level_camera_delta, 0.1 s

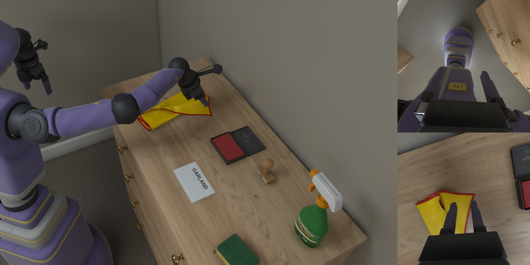R 30 839 914, 45 88 17, 34 0 -94, 26. L -498 768 884, 0 100 0, 95 0 -30, 68. Camera 1756, 1 74 67, 100 -1 0

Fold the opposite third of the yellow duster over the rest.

R524511503501506495500 L500500500500500500500
